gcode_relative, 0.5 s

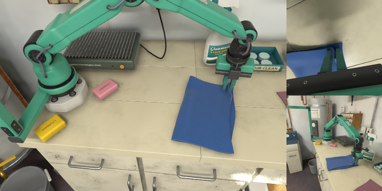R 605 60 901, 0 0 -100, 99 -12 0, 11. Camera 409 -509 1465, -14 66 -74, 99 13 -7

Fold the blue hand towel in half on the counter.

G91 G1 X0.2 Y-0.3 Z0.6 A0.0 B0.0 C0.0 S5.4
